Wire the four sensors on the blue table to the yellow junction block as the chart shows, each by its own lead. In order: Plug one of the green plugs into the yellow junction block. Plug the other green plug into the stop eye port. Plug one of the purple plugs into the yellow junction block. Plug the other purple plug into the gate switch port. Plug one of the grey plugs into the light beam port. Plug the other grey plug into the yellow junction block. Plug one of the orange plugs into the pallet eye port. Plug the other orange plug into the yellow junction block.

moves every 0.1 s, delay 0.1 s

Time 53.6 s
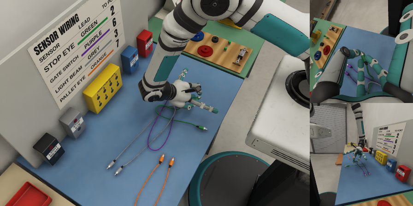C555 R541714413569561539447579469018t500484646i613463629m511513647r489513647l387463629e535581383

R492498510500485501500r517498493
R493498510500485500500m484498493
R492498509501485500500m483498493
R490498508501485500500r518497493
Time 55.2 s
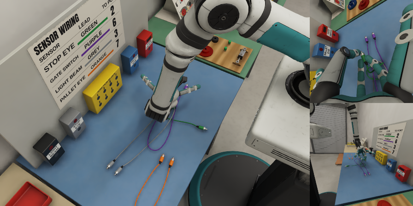C555 R513714419514559580489581442018t500484646i613463629m511513647r489513647l387463629e535580369

R478499496500485500500r521497490
R477499496500485500500m478498491r522497490
R478500496501485500500
R479500497501485500500
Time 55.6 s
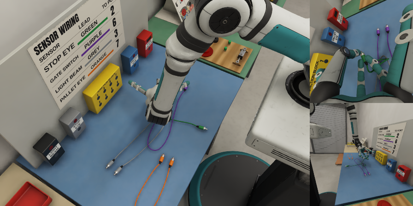C555 R501714417495558581504582442018t500484646i613463629m511513647r489513647l387463629e535580367

R479499497501485500500m477498490
R479499497500484501500r523497489
R480500497500484501500
R480501498501485501500r524497489
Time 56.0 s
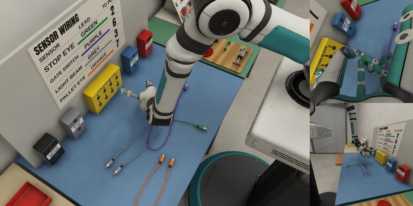C555 R492714416478557579516582445018t500484646i613463629m511513647r489513647l387463629e534580367

R479502497501485501500m476497490
R479503496501485501500
R479504496501485501500m476497489
R479506496500485501500m475497489r525496488
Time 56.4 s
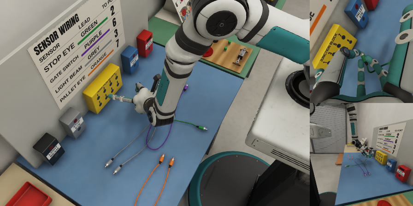C555 R481716414459556572528583452018t500484646i613463629m511513647r489513647l387463629e533582368

R479507495500485501500
R478507494501485501500
R478507494501485501500r526496488
R479507495500486501500m474497488
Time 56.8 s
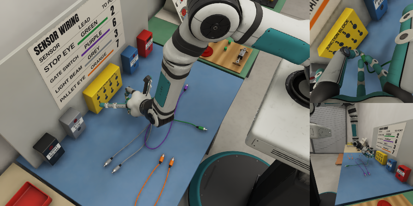C555 R472719411446555564536584459018t500484646i613463629m511513647r489513647l387463629e532586370

R481507495500487501500
R482507495500488501500
R484506495500489501500m473497488r527495487
R485505496500491501500
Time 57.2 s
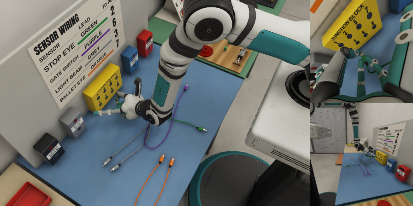C555 R462723408434554552542584466018t500484646i613463629m511513647r489514647l387463629e530590373

R488505495500492501500m473497487
R489503496500492501500r528495486
R491502497500493500500m472496487
R493503499500495500500r528494486
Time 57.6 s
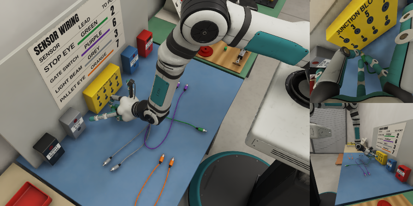C555 R457725406429554546545584471019t500484646i613463629m511514647r489514647l387463629e529593375

R495503499500496501500m472496486
R497501499r529494485
R499499499500498500500m471496486
R500499499
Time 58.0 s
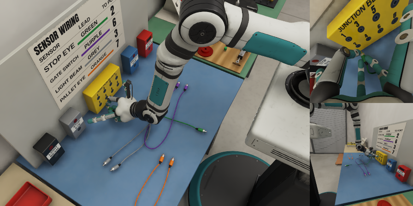C555 R455726406427553543546585473019t500484646i613463629m511513647r489514647l387463629e529594376

Rm471496485
Rr530493484
hold
Rm470495485
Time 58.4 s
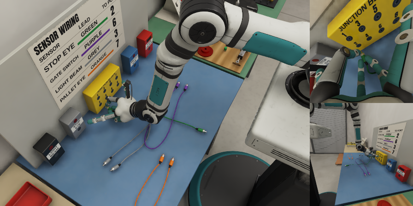C555 R455726406427553543546585473018t500484646i613463629m511513647r489514647l387463629e529594376

Rm470495484
R501499501r531493483
R497500503
R492500504499500499500m469495484
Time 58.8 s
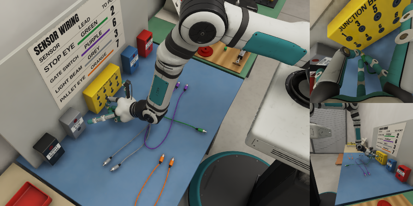C555 R454726406427554543546584473018t500484646i613463629m511513647r489514647l387463629e529595377

R490499505499500498500
R491498505499500498500m469495483r532493482
R494499505r532492482
R496499504m468495483
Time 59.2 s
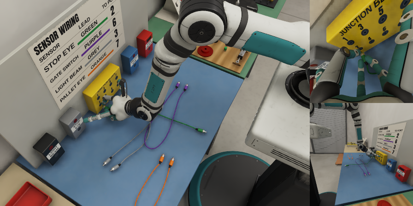C555 R450726408429556542548583472018t500484646i613463629m511513647r489514647l387463629e529595378

R499499502
Rm468495482r533492481
hold
Rm467495482
hold
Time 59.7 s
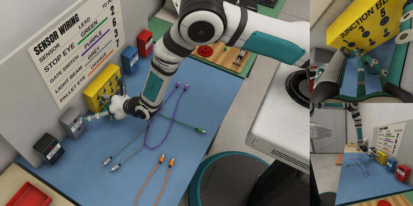C555 R450726408429556542548583472018t500484646i613463629m511513647r489513647l387463629e529595378

R500499501r533492480
R499499502m467494481r534492480
R499499502
R498498502m466494481r534492480
R498498502
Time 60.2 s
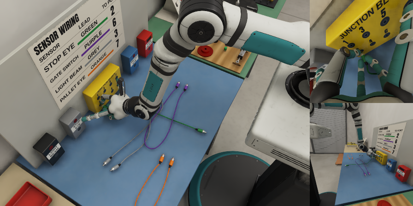C555 R449726409429556542549583472018t500484646i613463629m511513647r489513647l387463629e529595378

R497498502r534492479
Rm465494480
Rr535491479
hold
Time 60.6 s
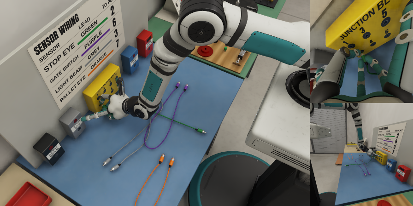C555 R449726409429556542549583472018t500484646i613463629m511514647r489513647l387463629e529595378

hold
R497498502m464493479
R496498502r535491478
R495497502
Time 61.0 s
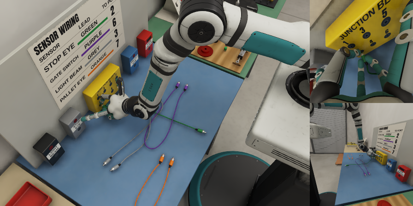C555 R449727409429557542549582472018t500484646i613463629m511514647r489513647l387463629e529596378

R495497503500500501500r536491478
R495497503m463493478
hold
hold
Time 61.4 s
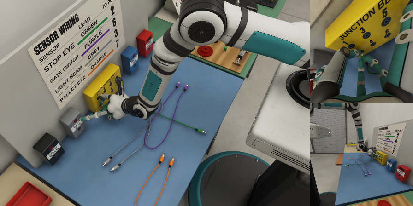C555 R448727409430557542549582471018t500484646i613463629m511514647r489513647l387463629e529596379

R496496502502500503500m463492477r536491477
R497495502502500504500r537491477
R498495502503500505500
R498494502503500506500m463491477
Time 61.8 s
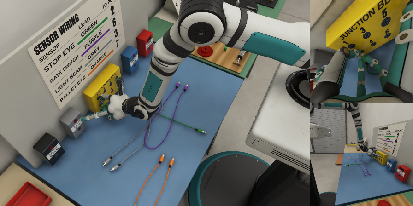C555 R449726409428554543547584473018t500484646i613463629m511514647r489513647l387463629e528596378

R499494502503500505500
R499495502502500505500m463490476
R499496502r538491476
R499496502m463489475
